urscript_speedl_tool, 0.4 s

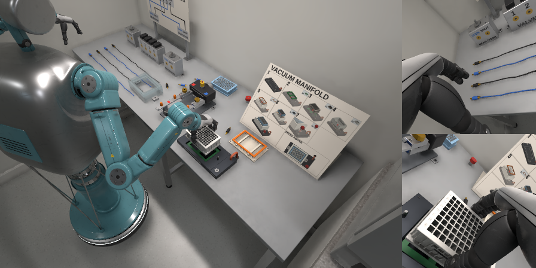R 0 734 611, 0 100 0, 75 0 66, 76, tips 15 3 125, 21 94 126, 4 94 125. L -693 623 1208, 0 100 0, -31 0 -95, 96, tips 15 12 123, 21 -106 124, 4 -106 125. Base. Camera 1636, -1 77 64, 100 1 0

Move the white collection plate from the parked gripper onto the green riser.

speedl(in_tool([0.003, -0.001, 0.078, 0.00, 0.00, 0.00]), a=5) # right
rq_move(91) # right
set_thumb([0.000, 0.000, 0.000]) # right
set_index([0.000, 0.000, 0.000]) # right
set_middle([0.000, 0.000, 0.000]) # right
speedl(in_tool([0.000, 0.000, 0.000, 0.00, 0.00, 0.00]), a=5) # left
rq_move(0) # left
set_thumb([0.000, 0.000, 0.000]) # left
set_index([0.000, 0.000, 0.000]) # left
set_middle([0.000, 0.000, 0.000]) # left
set_base([0.000, 0.000, 0.000])
